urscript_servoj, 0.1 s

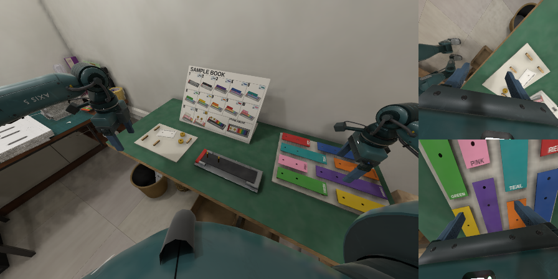R joints -18 69 29 103 -108 103 -53, 329 -531 962, 0 0 -100, 82 -57 1, 110. L joints 94 43 -91 88 -87 92 -53, 515 224 1032, 0 0 -100, 99 -14 0, 80. Torso joints 433. Base. Camera 111 -13 1366, 72 -11 -68, -16 -99 0
servoj([-0.3214, 1.2053, 0.5128, 1.7954, -1.8836, 1.8007, -0.9278]) # right
rq_move(0) # right
servoj([1.6441, 0.7459, -1.5798, 1.5401, -1.5171, 1.6082, -0.9188]) # left
rq_move(69) # left
set_torso([0.433])
set_base([0.000, 0.000, 0.0000])

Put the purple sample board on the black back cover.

servoj([-0.3349, 1.2065, 0.5064, 1.7930, -1.8844, 1.7805, -0.9276]) # right
rq_move(93) # right
servoj([1.6423, 0.7460, -1.5808, 1.5405, -1.5183, 1.6062, -0.9185]) # left
set_torso([0.434])
set_base([0.000, 0.000, -0.0001])
